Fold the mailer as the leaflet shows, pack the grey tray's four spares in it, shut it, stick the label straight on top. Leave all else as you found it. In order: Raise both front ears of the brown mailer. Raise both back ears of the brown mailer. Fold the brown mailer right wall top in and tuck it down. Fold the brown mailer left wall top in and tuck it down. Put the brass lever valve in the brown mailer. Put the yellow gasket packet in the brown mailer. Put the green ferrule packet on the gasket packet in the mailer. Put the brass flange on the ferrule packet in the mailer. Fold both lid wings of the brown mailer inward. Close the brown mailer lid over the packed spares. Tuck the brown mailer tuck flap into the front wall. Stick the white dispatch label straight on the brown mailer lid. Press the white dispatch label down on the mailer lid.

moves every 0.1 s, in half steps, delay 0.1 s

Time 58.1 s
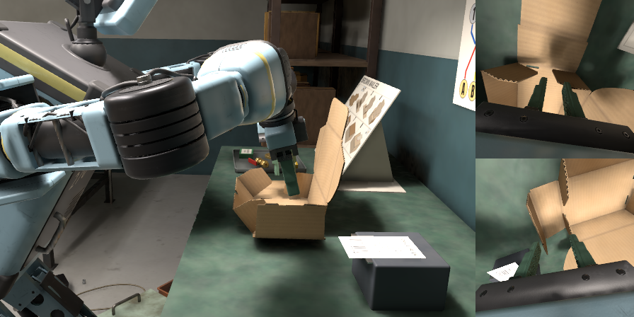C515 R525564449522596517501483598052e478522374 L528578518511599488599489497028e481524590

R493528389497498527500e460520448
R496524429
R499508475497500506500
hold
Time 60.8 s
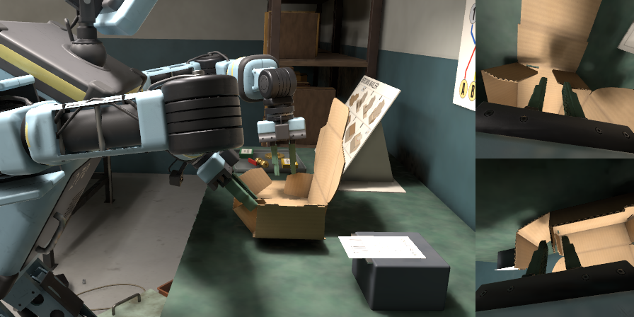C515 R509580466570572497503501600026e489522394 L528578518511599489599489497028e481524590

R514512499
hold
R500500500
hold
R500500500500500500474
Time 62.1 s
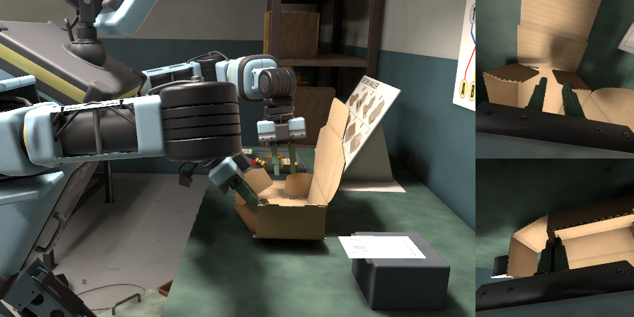C515 R513582466561579498503501600002e488524392 L528578518511599489599488497028e481524590

R523514502503502551500
R521514503502502548500
R519514503501500544500e508510515
R516514503502500537500e508512515
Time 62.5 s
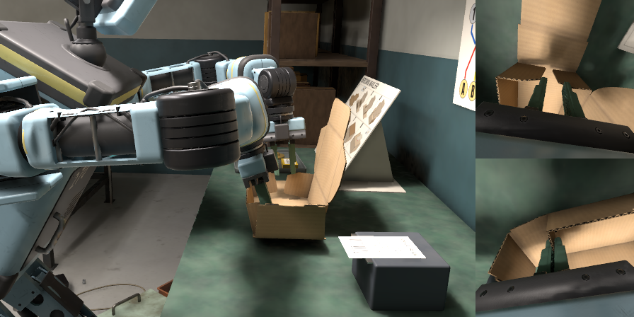C515 R518585466525597499503500600002e488526392 L528578518511599489599488498027e481524590

R511510502501500528500e506510514
R507508501502502518500 L501506501
L500518500502500504500
R500504500500500503500 L496534499502502507500
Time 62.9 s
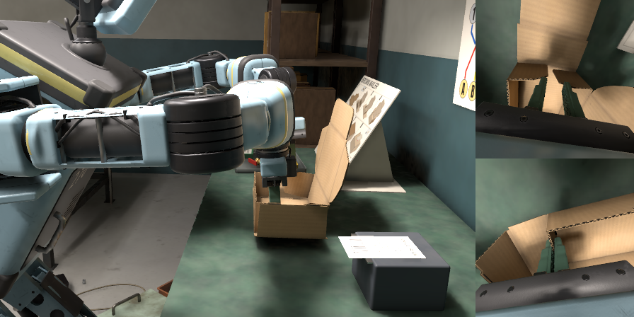C515 R520587466508600500503500600002e489528394 L528578518511599489599488497027e481524590

R501502501 L494538500
L497538500
L496540502
L493542502
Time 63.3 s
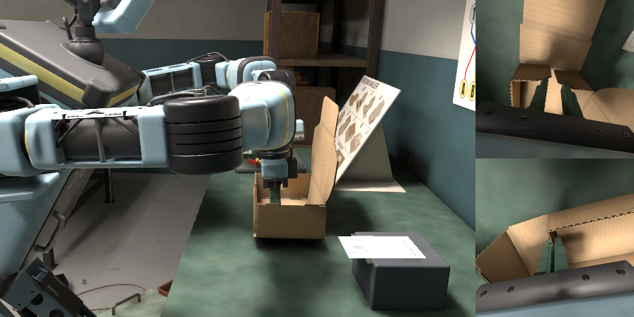C515 R519587466506600500502500600002e489528394 L527580518510599489599490497024e481525589

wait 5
R506502500
hold
hold
R503502500
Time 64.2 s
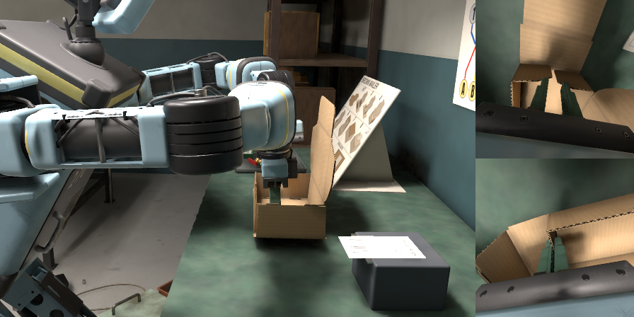C515 R519587466506600500503500600002e489528394 L527580518510599489599489497023e481525590

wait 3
R504502501500500500540
R504502501500500500540
R503502500500500500540
R503502500500500500534
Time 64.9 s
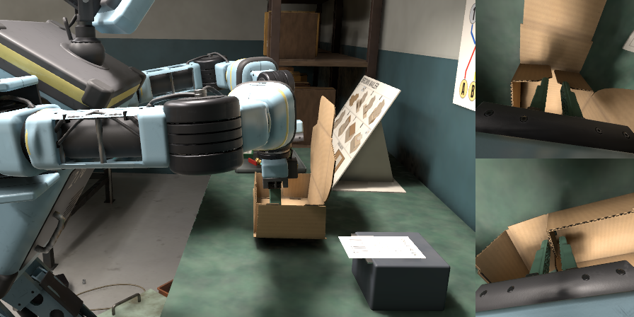C515 R519587466507600500503500600025e489528394 L527580518510599489599489497023e481525590

hold
hold
R503494503 L494540503502500507500
R501480501 L494538503502500513500
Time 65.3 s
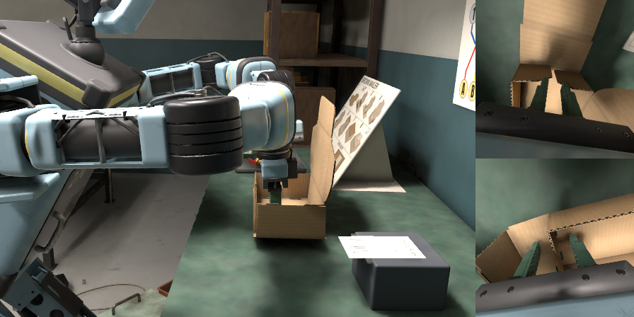C515 R519587466507600500503500600051e489528394 L527580518510599489599489497023e481525590

R501458499503500500500 L494534503502500518500
R504434490507498501500 L494532503502500518500
R508422473511498502500 L496532502502500515500
R517428440514500502500 L496534502501500511500
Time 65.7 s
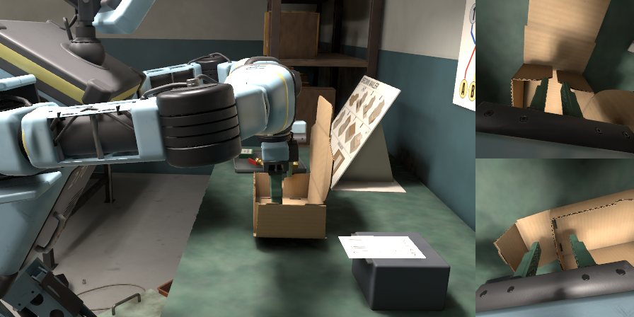C515 R519576465507600504502496600051e488525392 L526580518502599490600498496023e482525588

R523448415513500504500
R521476414510498504500
R520498424e467504446
R517506427503500503500
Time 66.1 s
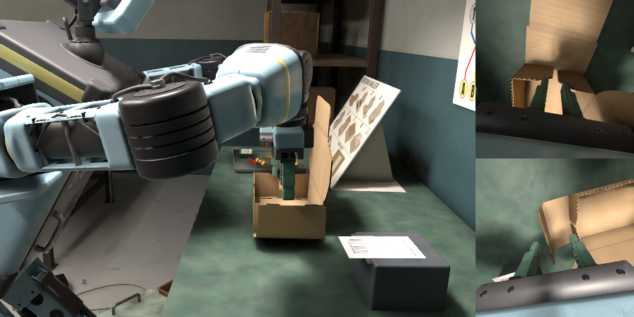C515 R523567448505599512501488599051e481523378 L526580518500599490600500496023e483526587

R514510434503500503500
R507526447
R505542467
R505560491
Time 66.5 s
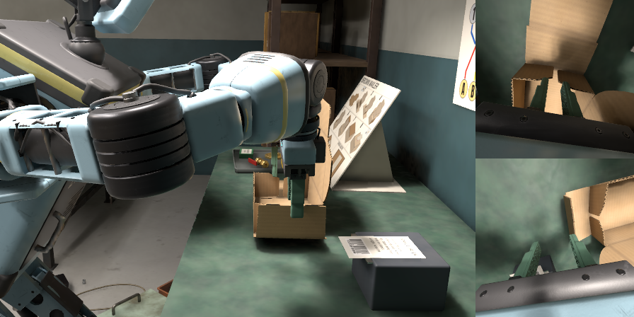C515 R525570435504599514501486599051e475526369 L526580518500599490600500496023e483526587

R505572512
R503576527
R501566528e514518515
R502536518e508506510
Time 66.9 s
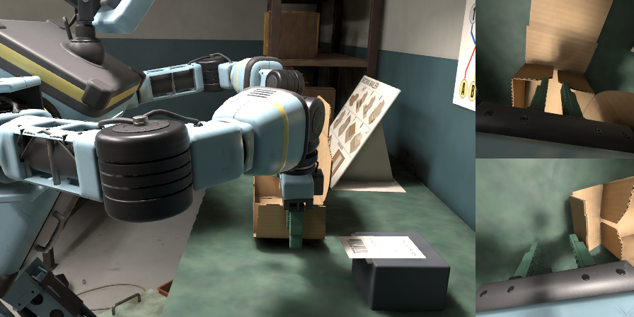C515 R525585438504599514501486599051e476532369 L526580518499599490600500496023e483526587

R503510506
hold
hold
hold
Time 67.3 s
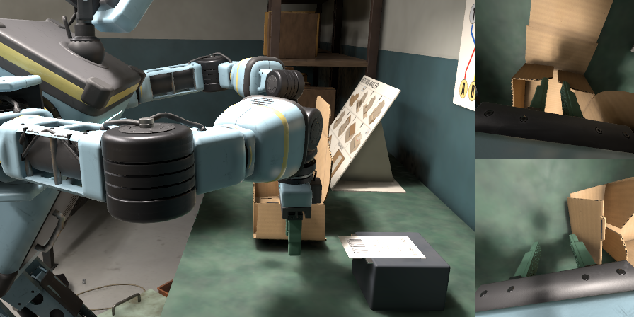C515 R525587439504599514501486599051e477533370 L526580518499599490600500496023e483525587

hold
R503502511513500501500
R503502521527500500500
R501494528540500498500
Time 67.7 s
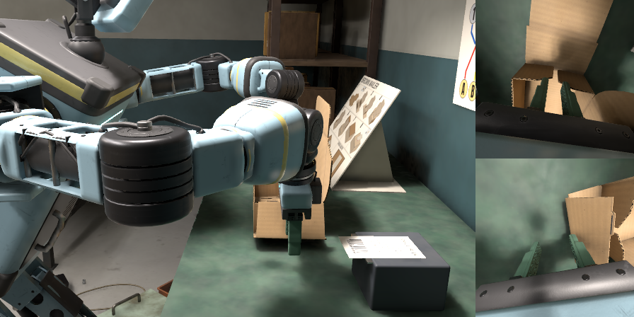C515 R525587440504598520501480598051e476534369 L526580518499599490600500496023e483525587

R502486534547500496500
R502482537551500495500
R502484540551498495500
R502490545548500492500
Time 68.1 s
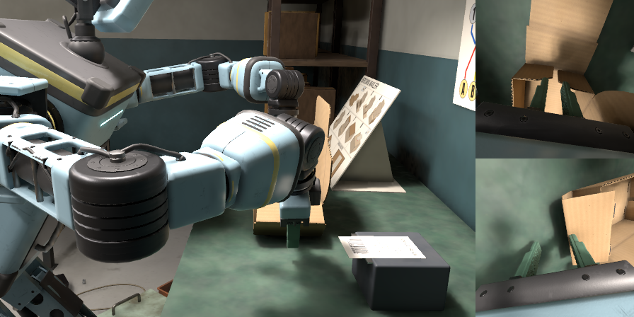C515 R525584447507586551500449586051e470540362 L526580518499599490600500496023e483525587

R501494550543500491500
R501494550526502489500
R501494547507502490500e510496507
R501492547488504486500
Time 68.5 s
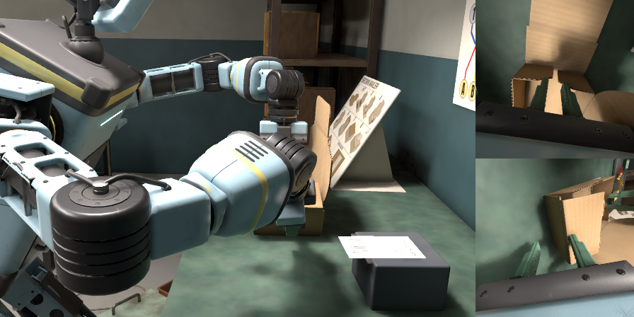C515 R525581456515569570496429571052e466547359 L526580518499599490600500496023e483525587

R504492544475508483500
R507494544465510479500
R509496541459514477500
R513502539458516475500
